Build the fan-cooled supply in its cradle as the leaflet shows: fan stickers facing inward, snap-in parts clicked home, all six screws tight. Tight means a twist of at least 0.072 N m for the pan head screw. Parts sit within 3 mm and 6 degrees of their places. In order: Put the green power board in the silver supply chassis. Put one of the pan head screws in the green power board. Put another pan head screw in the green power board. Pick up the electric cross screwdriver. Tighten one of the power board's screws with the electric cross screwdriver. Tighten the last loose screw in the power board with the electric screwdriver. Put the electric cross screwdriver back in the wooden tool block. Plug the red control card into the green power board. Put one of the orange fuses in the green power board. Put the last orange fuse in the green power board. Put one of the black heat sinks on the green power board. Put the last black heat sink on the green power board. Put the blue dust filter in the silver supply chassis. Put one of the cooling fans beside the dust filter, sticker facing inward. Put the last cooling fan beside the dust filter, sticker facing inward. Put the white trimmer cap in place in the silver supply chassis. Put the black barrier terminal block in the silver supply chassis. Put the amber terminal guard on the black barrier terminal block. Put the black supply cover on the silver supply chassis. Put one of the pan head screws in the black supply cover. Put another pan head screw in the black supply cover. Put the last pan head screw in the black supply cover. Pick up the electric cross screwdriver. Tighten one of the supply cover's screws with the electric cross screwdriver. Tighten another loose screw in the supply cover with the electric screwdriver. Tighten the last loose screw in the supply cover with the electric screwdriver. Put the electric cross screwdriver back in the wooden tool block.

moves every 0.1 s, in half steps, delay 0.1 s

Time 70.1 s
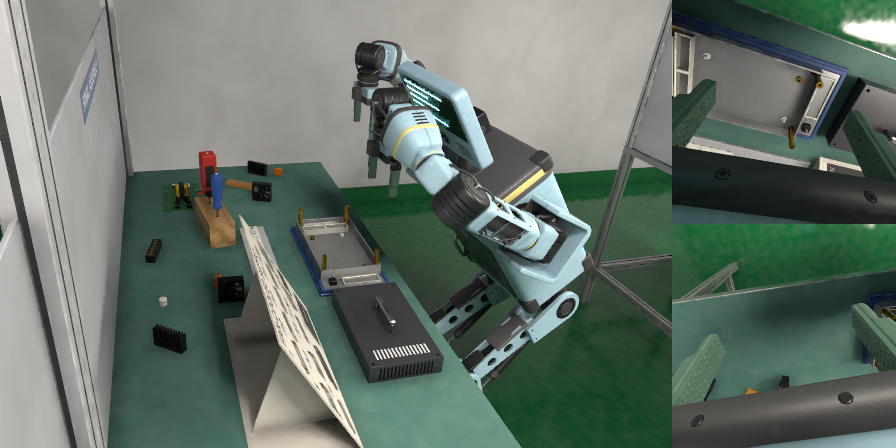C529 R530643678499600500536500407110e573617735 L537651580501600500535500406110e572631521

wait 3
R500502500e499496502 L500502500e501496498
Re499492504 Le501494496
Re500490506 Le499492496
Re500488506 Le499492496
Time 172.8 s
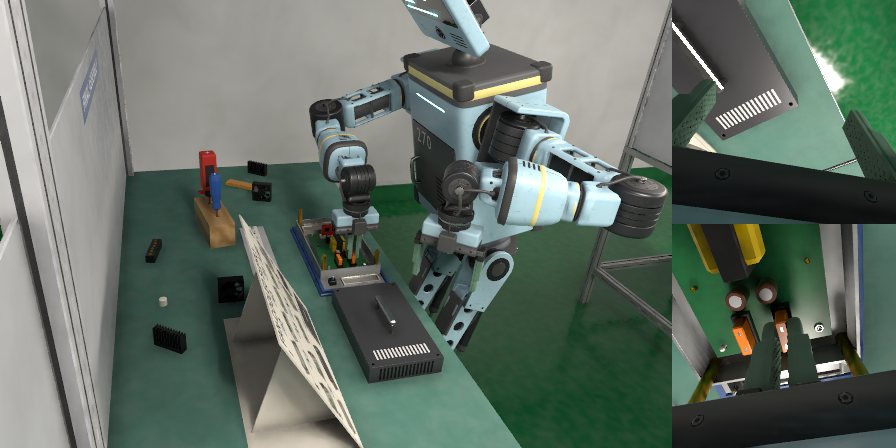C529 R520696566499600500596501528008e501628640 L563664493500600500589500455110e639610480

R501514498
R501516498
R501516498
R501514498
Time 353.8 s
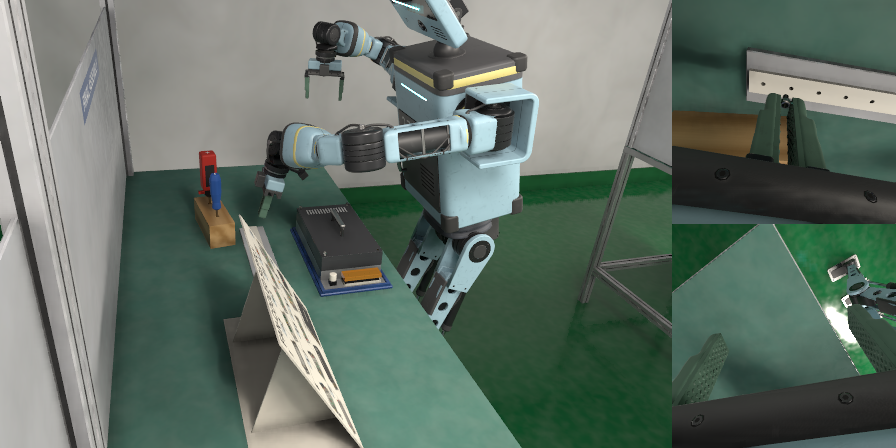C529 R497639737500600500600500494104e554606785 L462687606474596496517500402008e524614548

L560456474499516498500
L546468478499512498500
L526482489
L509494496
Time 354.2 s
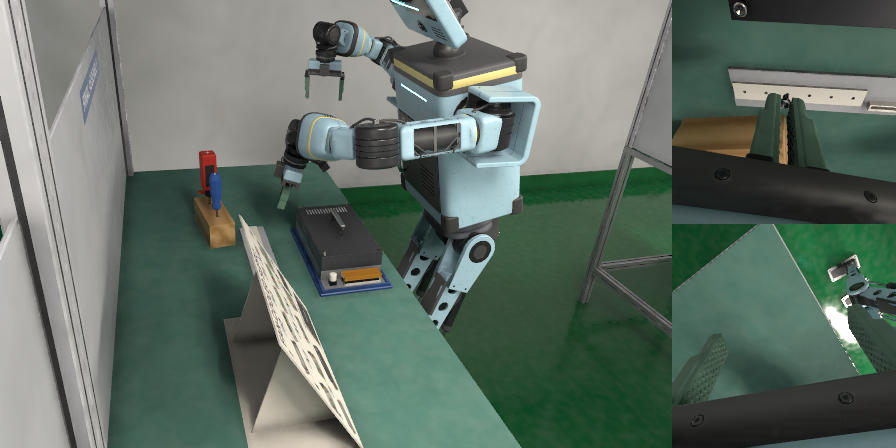C529 R497639737500600500600500494104e553606785 L473678601474597498507500400008e528608538

hold
hold
B500500501
B499500509
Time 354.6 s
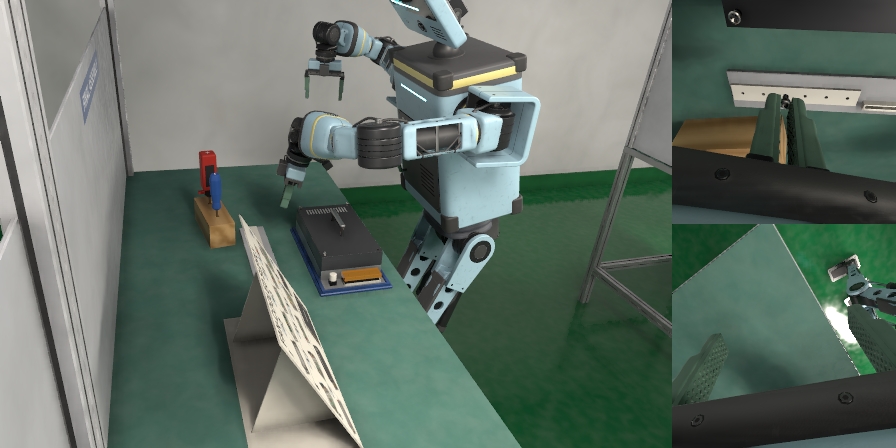C529 R497639737500600500600500494104e553606785 L474678601475597498507500400008e528608538

B496501523
B494501539
B492502553
B491502562
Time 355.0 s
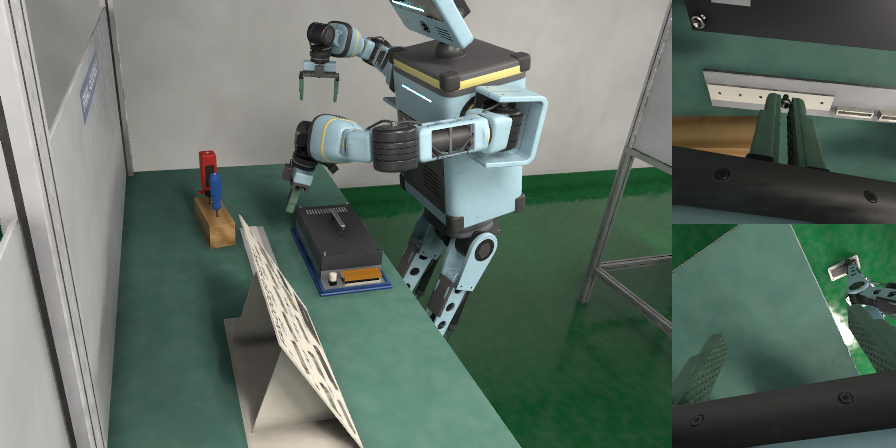C529 R491639729500600500600500503104e546606783 L479678592475597496516500401008e537608535

B490502568
B489502569
B490502566
B491502558
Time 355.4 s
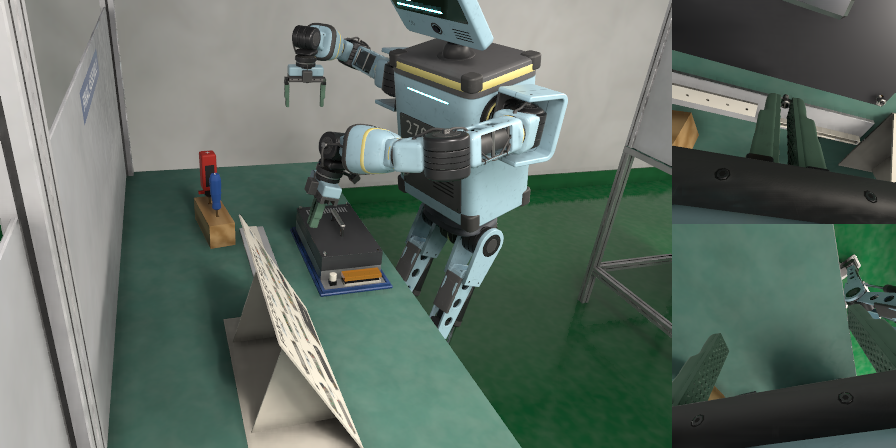C529 R480639706500600500597500525104e518606769 L499678569476597491537500407008e570608527

B493501547
B495501532
B498501516
hold
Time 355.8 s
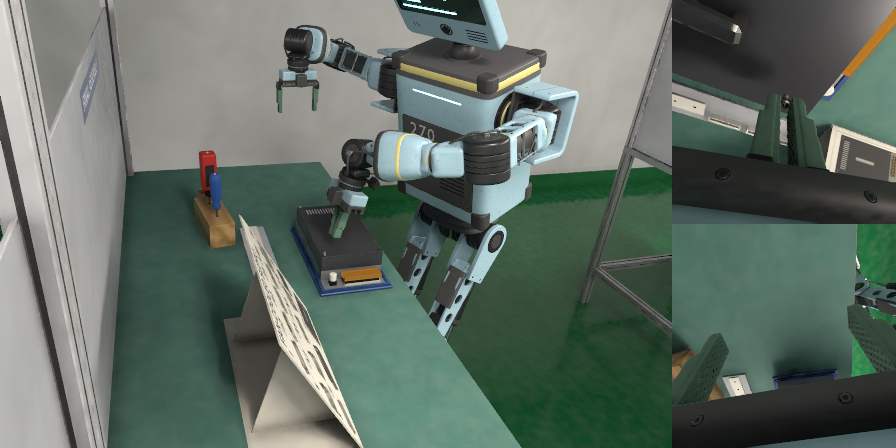C529 R476639695500600500594500535104e509606762 L509678561477597488547500412008e583608526

hold
hold
hold
L500500500
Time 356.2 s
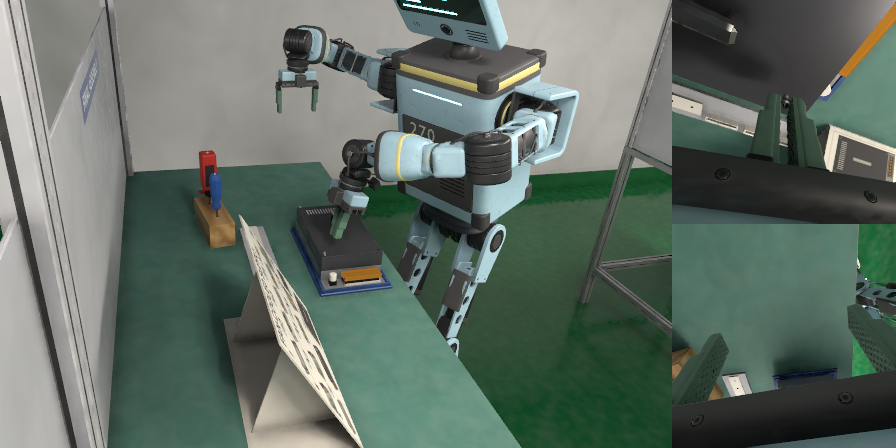C529 R476639695500600500594500535104e508606761 L509678561478597488547500412008e584608526

hold
hold
L521500500500504500500
L544498500500510500500
L564498499500514500500
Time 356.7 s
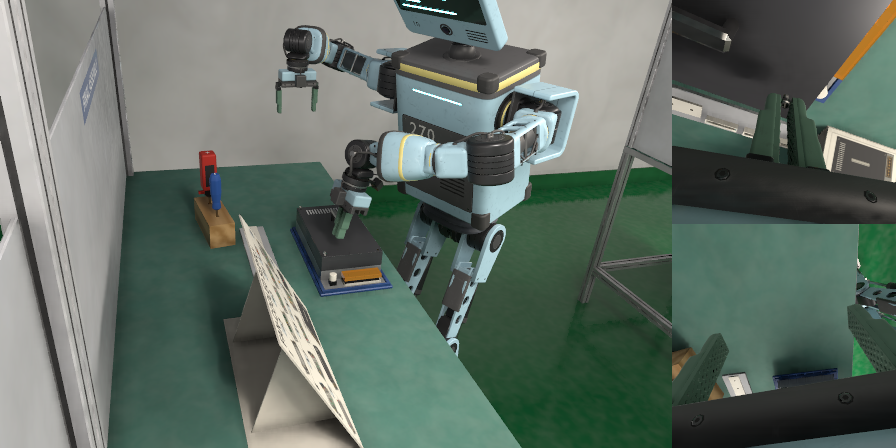C529 R476639695500600500594500535104e508606761 L514678561477597489544500410008e588608523

L577500499500518500500
L581504497500520500500
L578508497500518500500e560494472
L559514498500512500500e545498480
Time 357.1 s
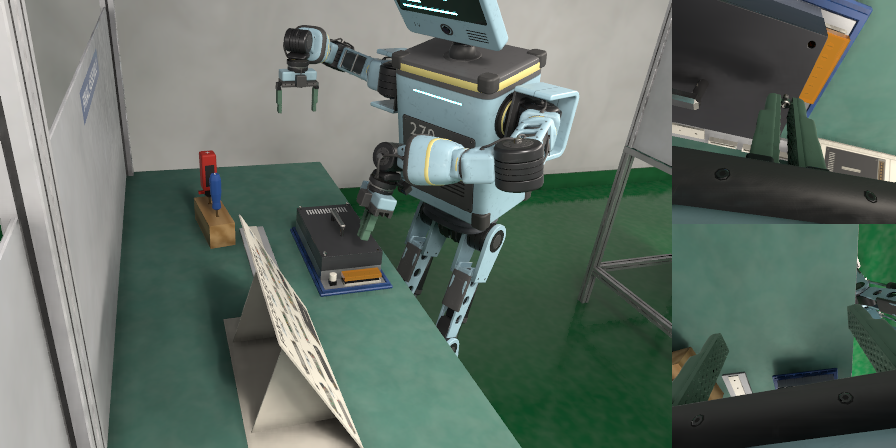C529 R476639695500600500594500535104e508606761 L528678560475597492532500405008e598607518

L540520499500508500500e530508489
L520514501
hold
hold
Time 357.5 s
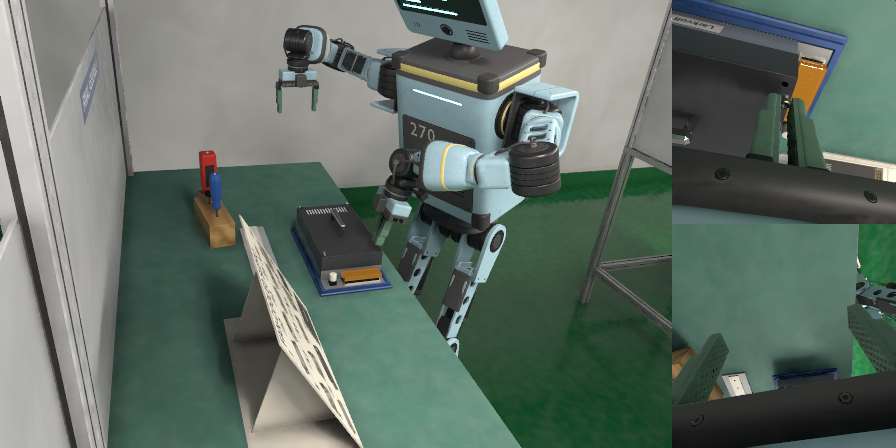C529 R476638695499600500594500535104e508606761 L536681560475596493527500404008e605608515

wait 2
L499510502
L497518503
L500516503
hold
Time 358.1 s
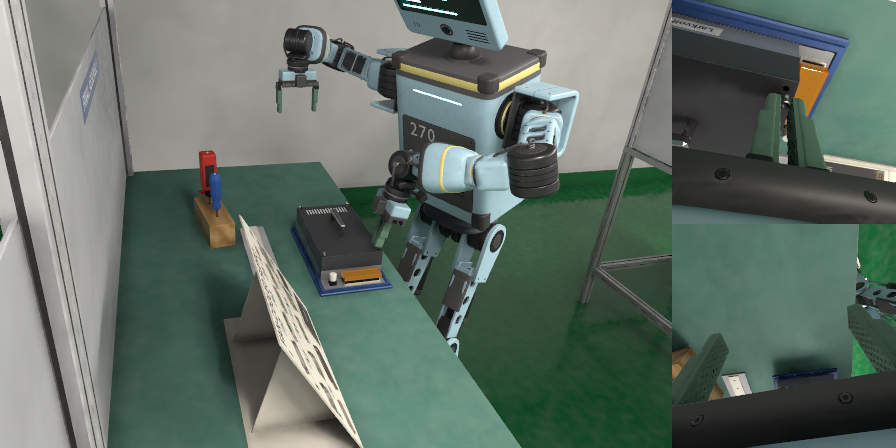C529 R476639695500600500594500535104e508606761 L536684561475597493527500404008e605610515

L500500500
hold
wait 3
L500502500
L500506500
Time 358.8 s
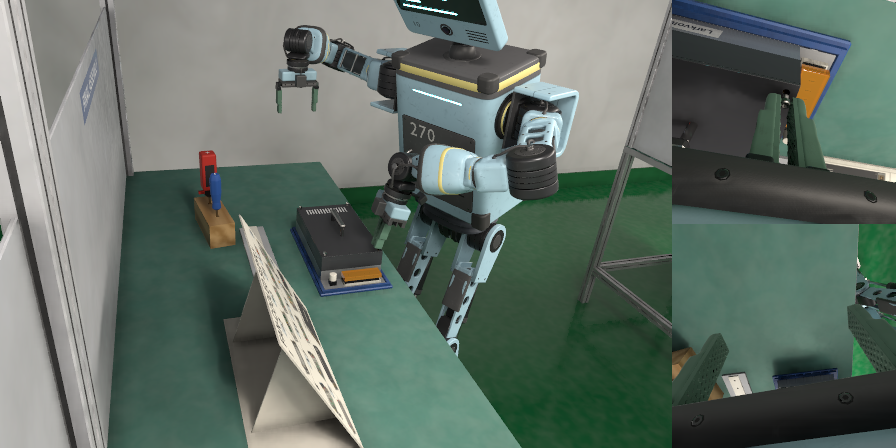C529 R476639695500600500594500535104e508606761 L536684561475597493528500404008e605610515

L500508500
L500506500
L500506500
L500506500
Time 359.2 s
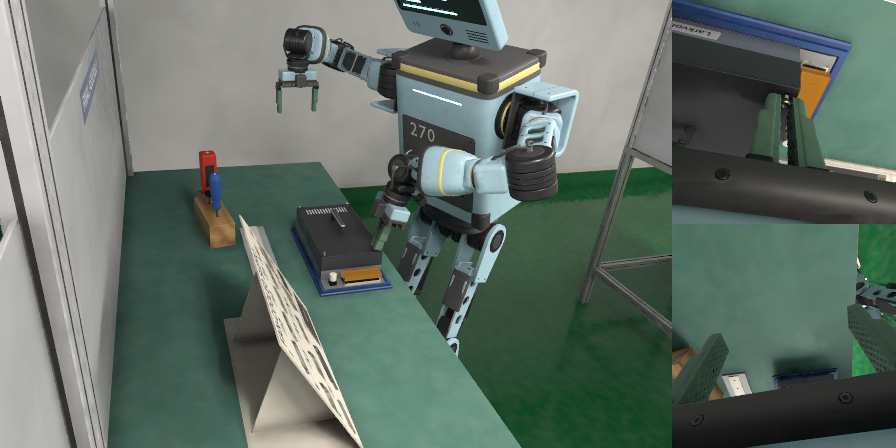C529 R476639695500600500594500535104e508606761 L536685561475597493528500404008e604611515

hold
hold
L501502498500500500514
L501502498500500500508
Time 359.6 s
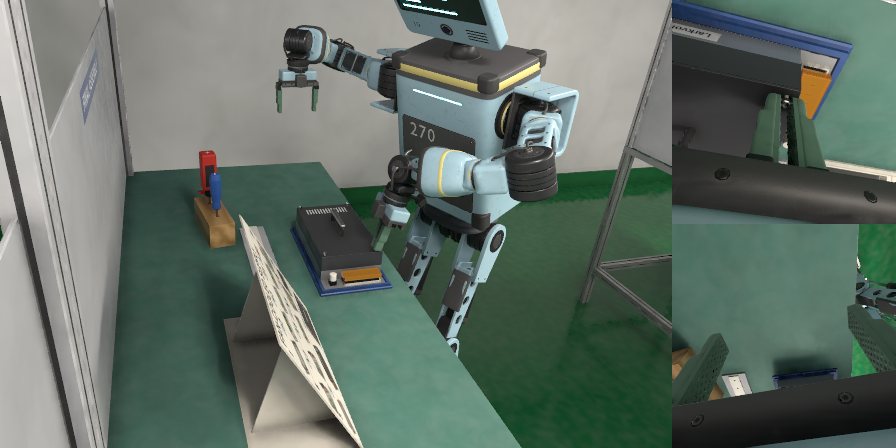C529 R476639695500600500594500535104e508606761 L536686561475597493527500404008e605611515

hold
hold
hold
hold
R484500479500500500467 L500492500
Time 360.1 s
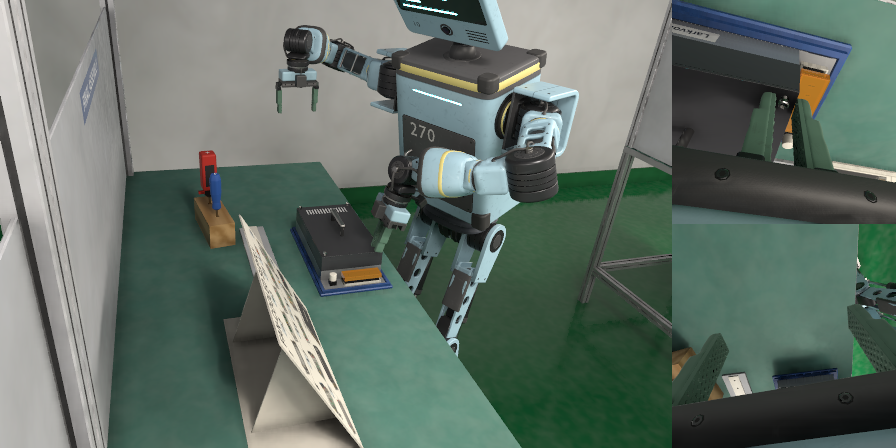C529 R476639695500600500594500535104e508606761 L536686561475597493527500404016e605611515

R465502455 L503484500
R447504435500498500500 L515466489501494498500
R438504424 L534452479503488497500
R436502418500498500500 L561452468507478495500
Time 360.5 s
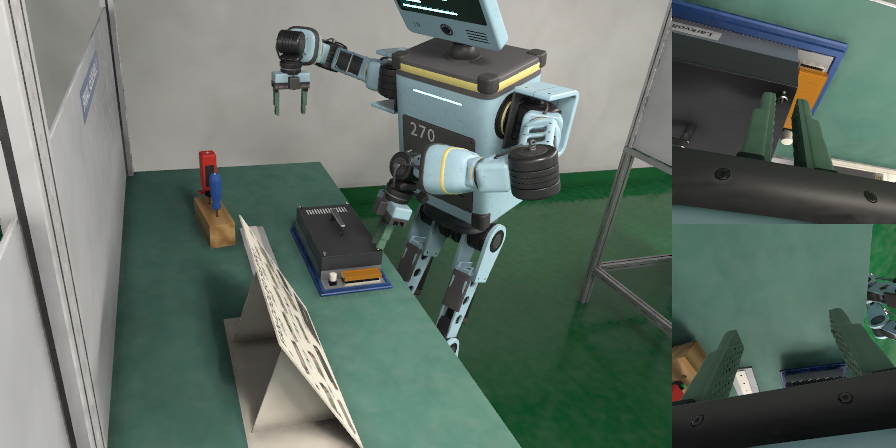C529 R467639684500600500593500536071e494606751 L538680559476597493530501405016e609607513

R436502415 L583462457509470495500e595476480
R435504416499498502500 L594472451511466493500e609482485
R435504419499498502500 L596480448509466492500e614492491
R433504418e451496415 L598484449509466492500e618498500
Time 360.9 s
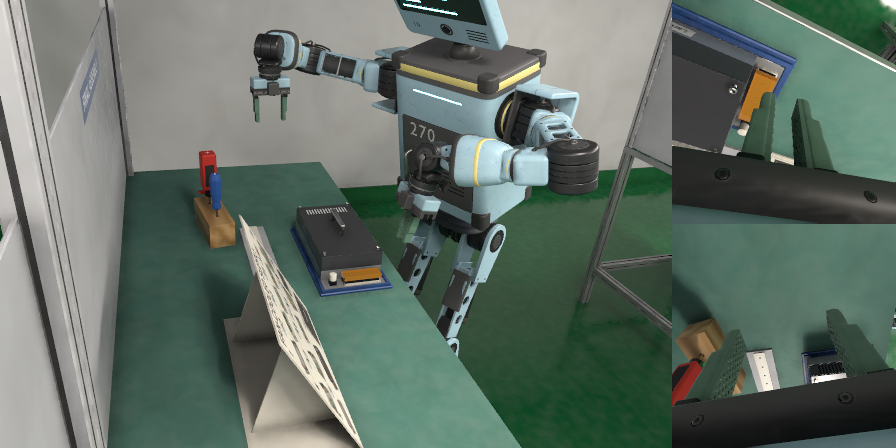C529 R453640666500600500593500537071e480607733 L556673550481598495551505414016e632604510

R433504418499498502500 L598488449509464492500e620502509
R433500415 L598486446506464492500e620504519
R435502416499498502500 L599488447506464492500e616508530
R432504417 L598488449506464492500
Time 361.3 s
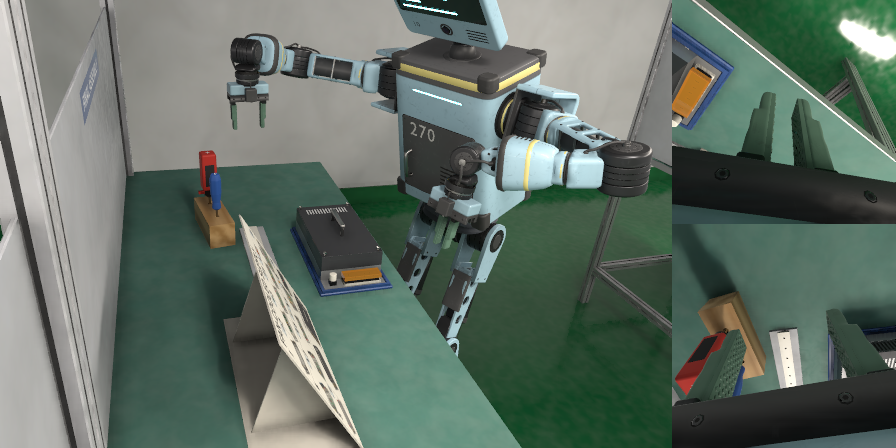C529 R439640648501600500592500538071e471605713 L577669539487599496572507431016e659605514

R433504418499498502500 L598488449506464492500
R433504418 L598486449505464491500
R435502422500498503500 L598486449505464491500
R444502432 L598486449505464491500
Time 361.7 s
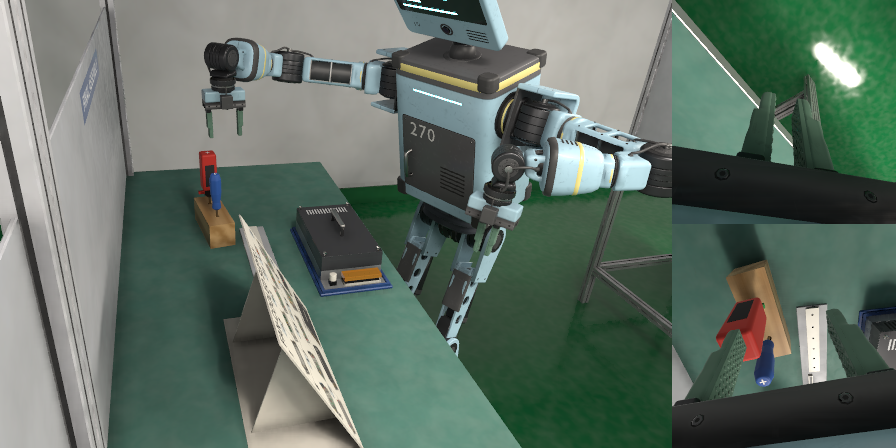C529 R426641630501600499592499539071e468604689 L598666528493600498588505453016e681608525

R459500450 L595486449503466490500
R477500475 L580490458502472491500
R490500494 L560492469502478494500e531516531
L531496485501488496500
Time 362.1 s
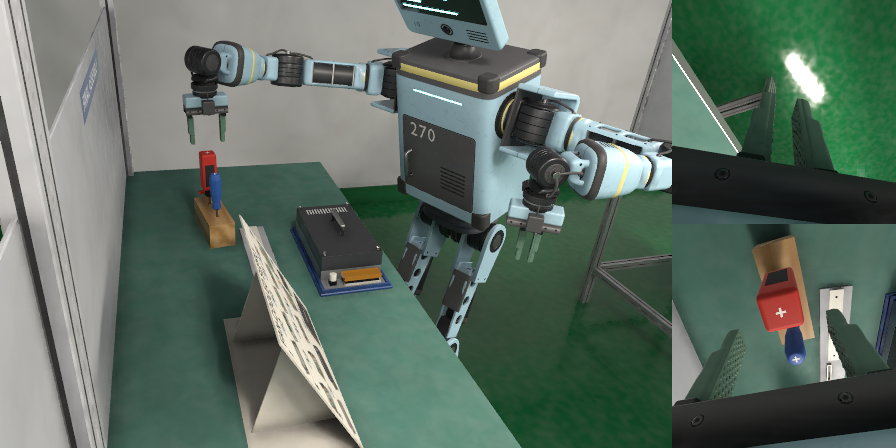C529 R419642621500600500592500540071e469603678 L616664518499600500597501474016e693612536

hold
hold
L498500499
hold
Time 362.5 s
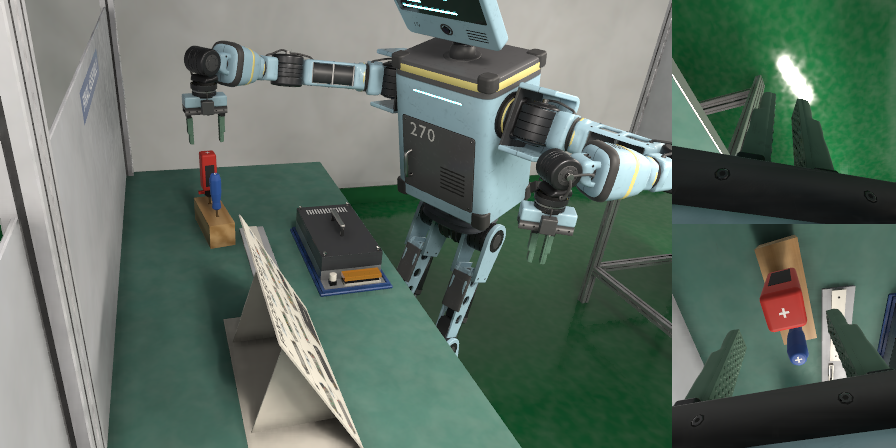C529 R418642621500600500592500540071e469603678 L619664517500600500597500477016e693612536

hold
R500522500
R500544500
R500562503
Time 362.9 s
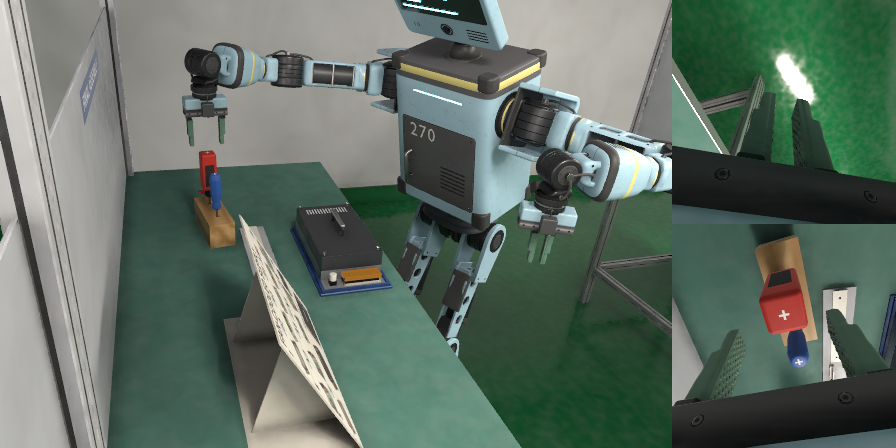C529 R419646622500600500592500540071e469605679 L619664517500600500597500477016e693612536

R499566502e498526514
R500566500
R500560500
R500550500
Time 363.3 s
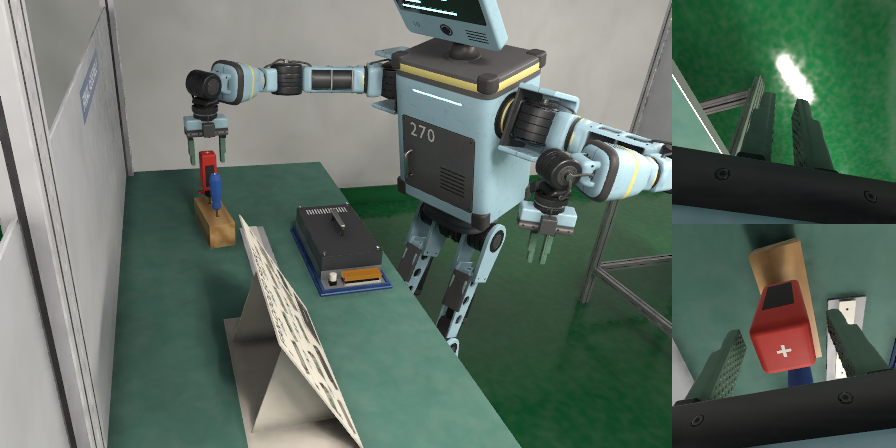C529 R418660622500600500592500540071e469611681 L619664517500600500597500477016e693612536

R500542503
R500524500
hold
hold
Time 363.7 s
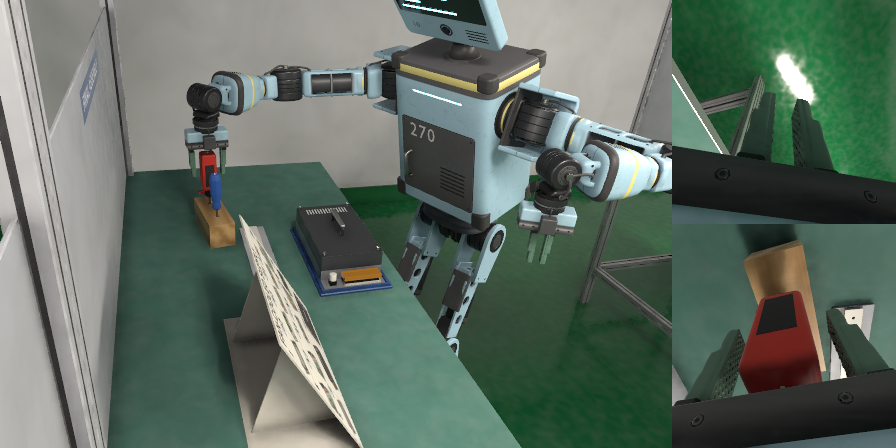C529 R418666622500600500592500540071e469614681 L619664517500600500597500477016e693612536

R500500500
R500500500500498500460
R500500500500498500460
R500500500500500500460
R500500500500500500460
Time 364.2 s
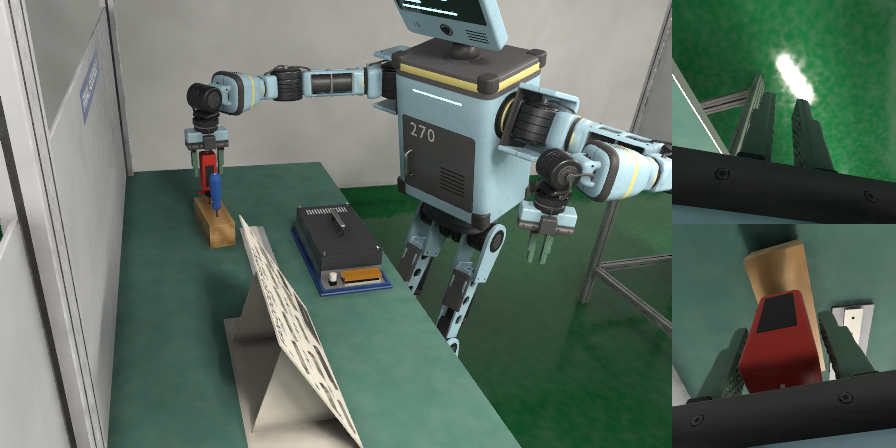C529 R418666622500600500591500541044e469614681 L619664517500600500597500477016e693612536

R500500500500500500490
R500500500500500500490
R500500500500500500490
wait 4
R500484500
R500468500
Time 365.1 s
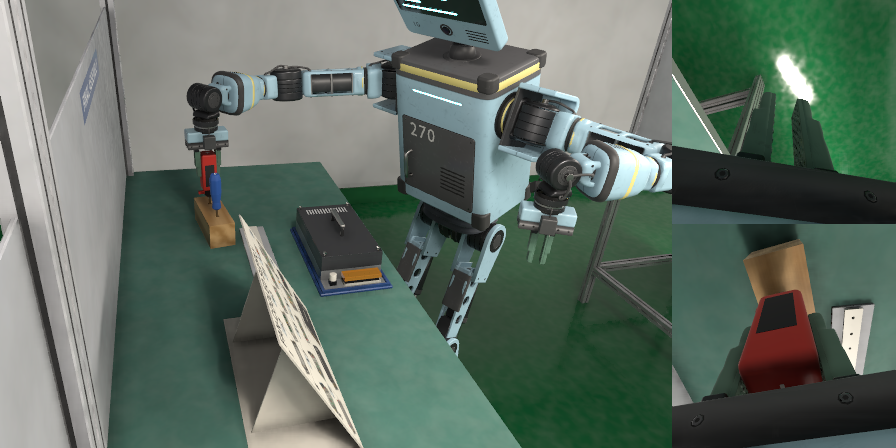C529 R418666622500600500591500541042e469614681 L619664517500600500597500477016e693612536

R500448500
R502436501
R500428500
R503426500
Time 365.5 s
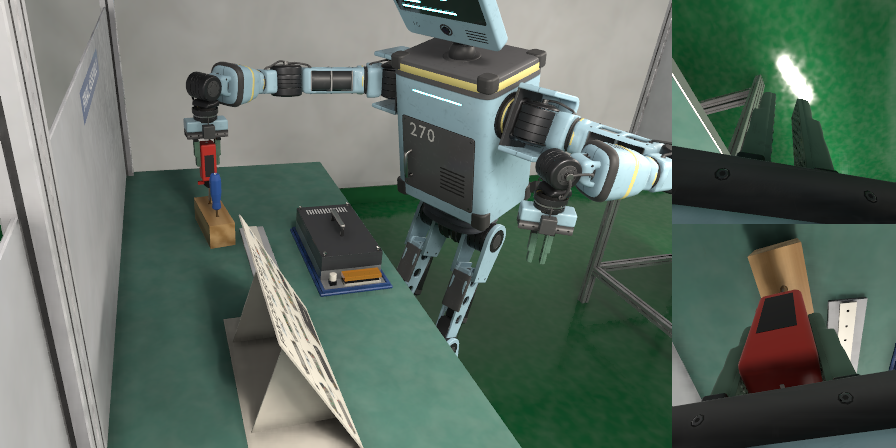C529 R418654622500600500591500540042e469608680 L619664517500600500597500477016e693612536

R519428495500504500500e502464504
R540430492500508500500e500468516
R555452491500512500500e499482523
R562478489501512498500
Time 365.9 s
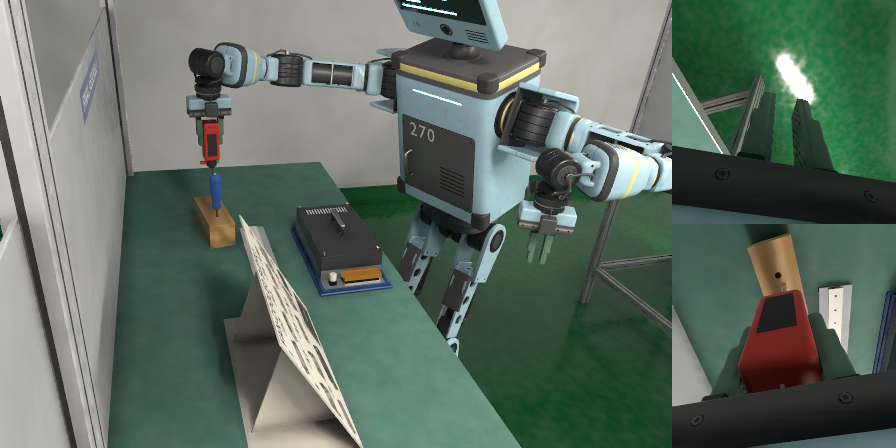C529 R424639621499600499593501537042e469602683 L619664517500600500597500477016e693612536

R557492485501512498500
R555496481501514498500
R565496466498516499500
R577496452498520499500
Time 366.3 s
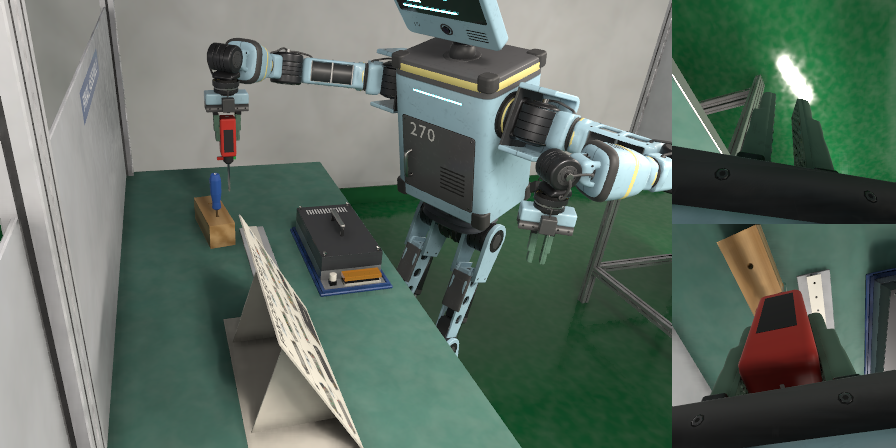C529 R435638618500600500596500528042e468603685 L619664517500600500597500477016e693612536

R581498440501524498500
R581498432501524498500e505496454
R579496428500524500500e508492447
R575496427500526500500e511484444
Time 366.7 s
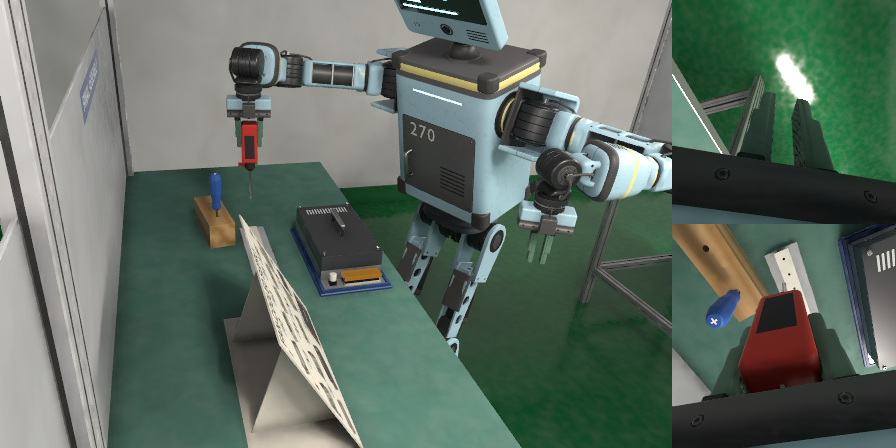C529 R453638604500600500599500510042e469603676 L619664517501600500597500477016e693612536

R574496424500526500500e517476439
R571498424501524498500e520482433
R570494423498524499500e525488430
R569500424500524500500e529494428
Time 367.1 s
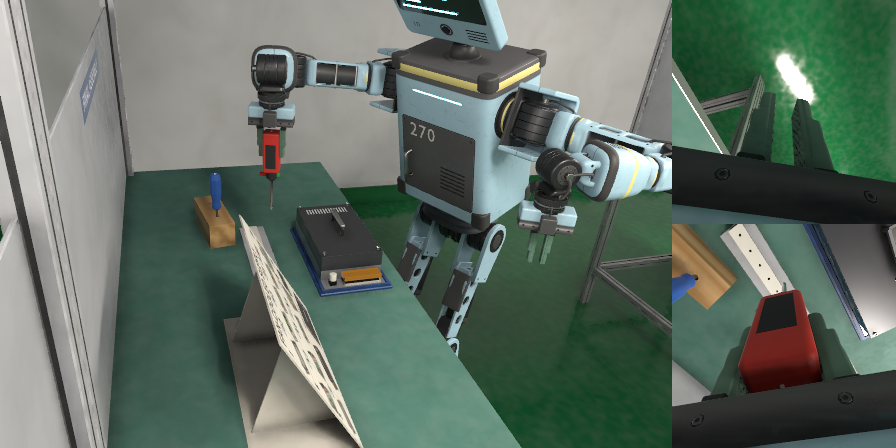C529 R469637587500600500600500491042e474600661 L619664517500600500597500477016e693612536

R570494423500524500500e535490425
R570498423500524500500e539494423
R568498422500524500500e546494424
R568496422500524500500e553492424
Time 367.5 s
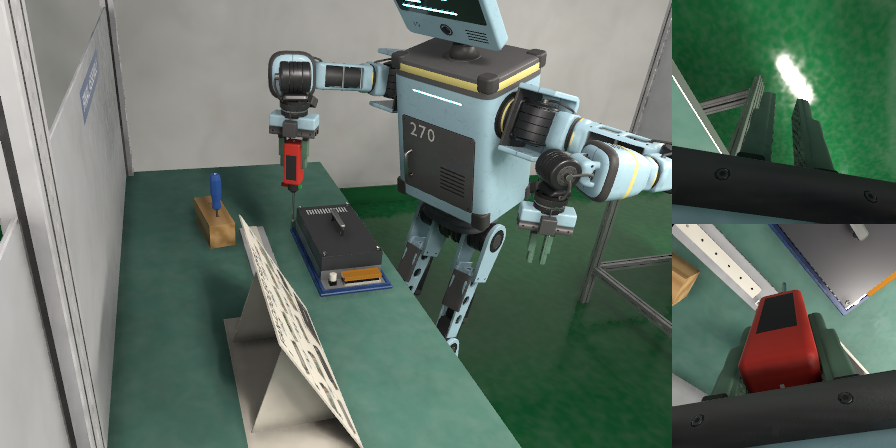C529 R484637571500600500596500473042e482598644 L619664517501600500597500477016e693612536

R570502423500524500500e560496425
R567510426500524500500e562500432
R552514442497518500500e551502446
R533522460500512500500e537510466
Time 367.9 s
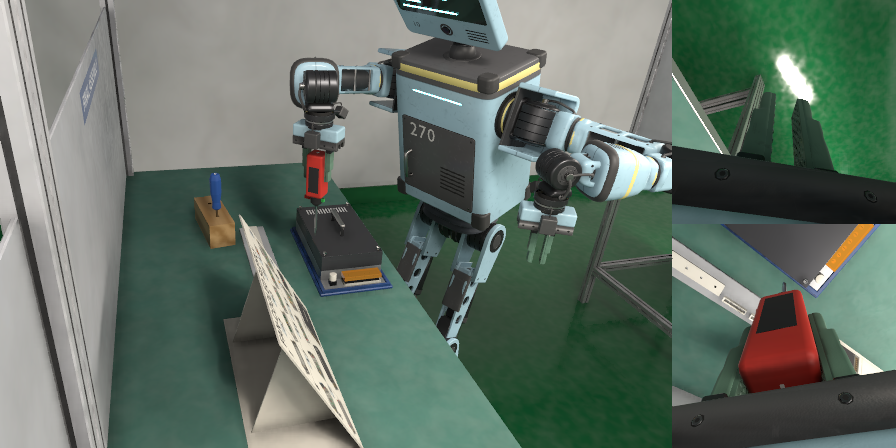C529 R497638556500600501591500458042e492597632 L619664517500600500597500477016e693612536

R515514482500506500500e517506483
Re504502495
hold
hold
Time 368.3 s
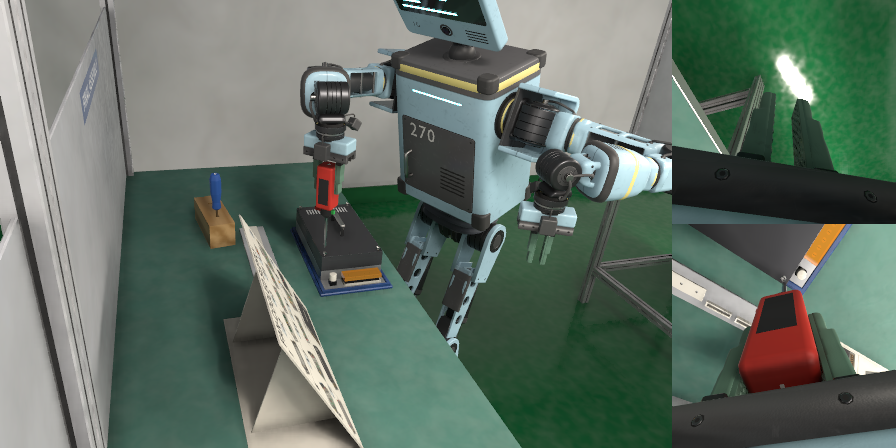C529 R502641551500600500588500453042e497599627 L619664517500600500597500477016e693612536

R502510501
R502520501
R500516503
hold
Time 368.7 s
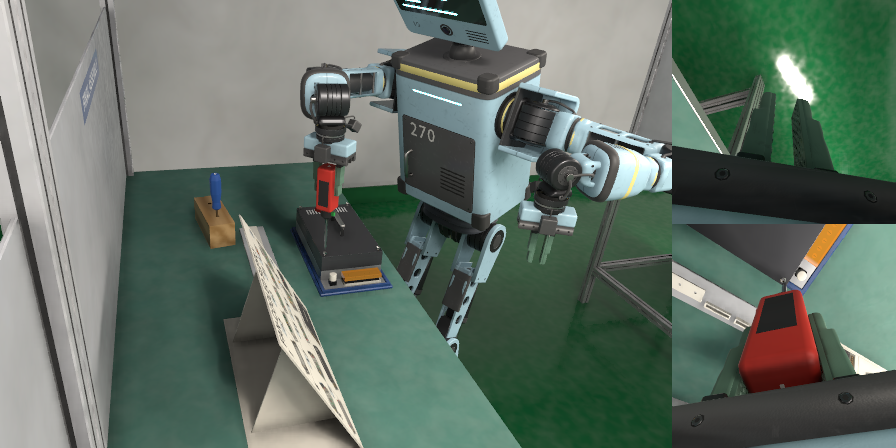C529 R502644551500600500588500453042e496601628 L619664517500600500597500477016e693612536

hold
hold
R502500501
R502510501
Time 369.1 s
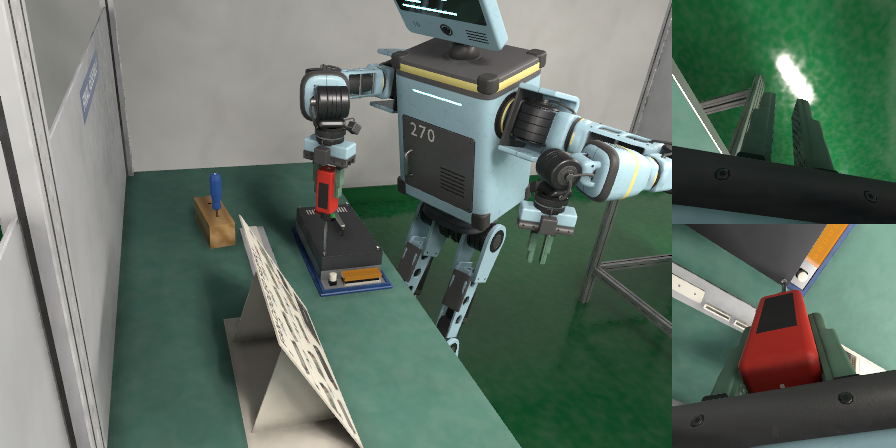C529 R502644551500600500588500453042e496601628 L619664517500600500597500477016e693612536

R502518501
R502520501
R500520500
R500518500
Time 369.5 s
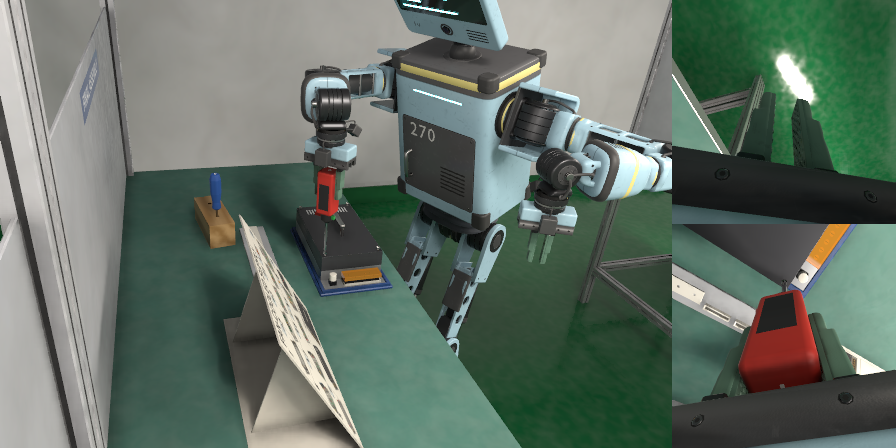C529 R503646552499600500588501453042e496601628 L619664517500600500597500477016e693612536

R498514499
hold
R500512500
hold
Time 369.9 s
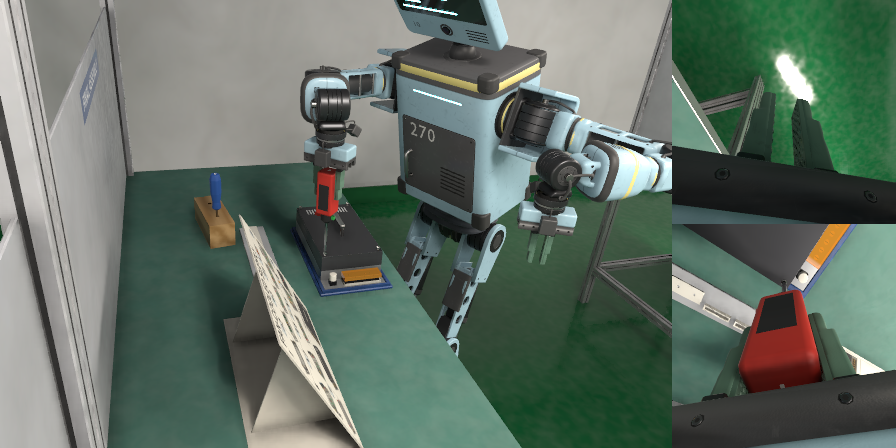C529 R502646552499600500588501453042e496602628 L619664517500600500597500477016e693612536

R500510500
hold
hold
hold
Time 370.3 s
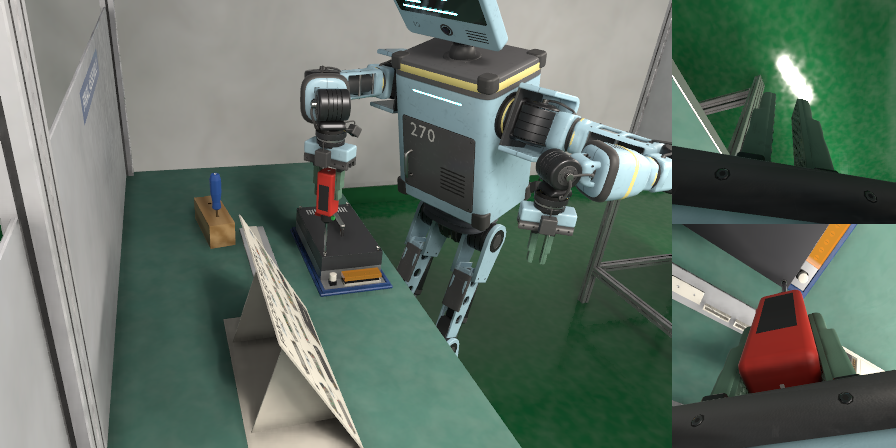C529 R502646552499600500588501453042e496602628 L619664517500600500597500477016e693612536

R500512500
hold
hold
hold
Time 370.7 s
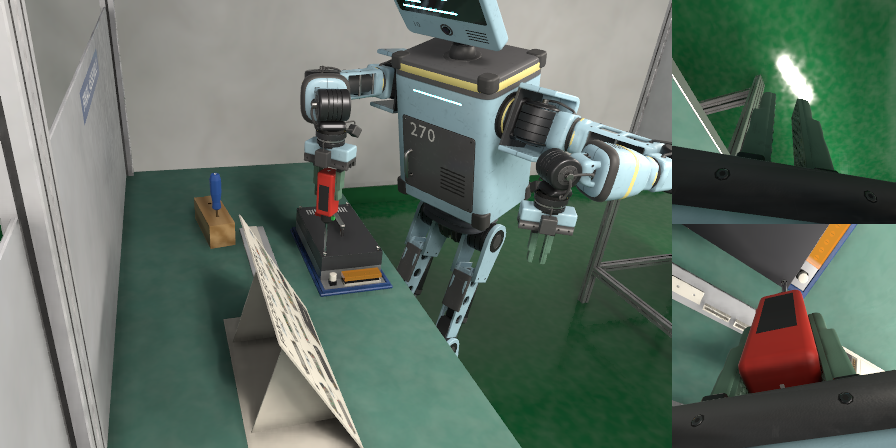C529 R502646552499600500588501453042e496602628 L619664517500600500597500477016e693612536

R500512500
hold
hold
R500512500
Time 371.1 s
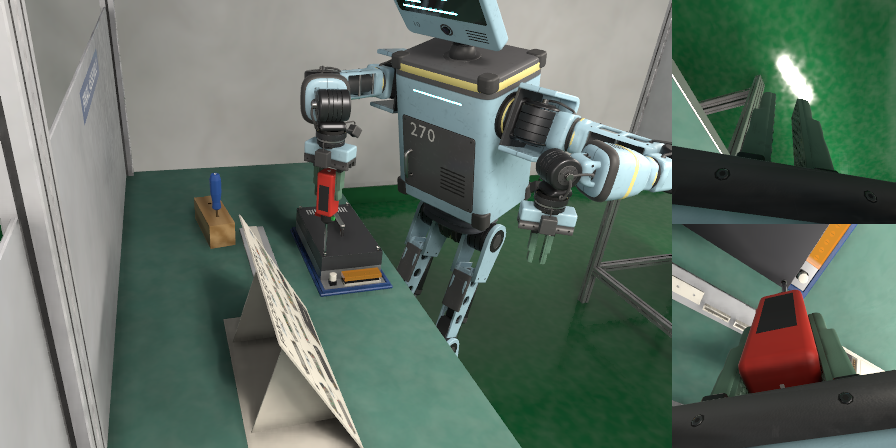C529 R503646552499600500588501453042e496602628 L619664517500600500597500477016e693612536

hold
hold
R500512500
hold
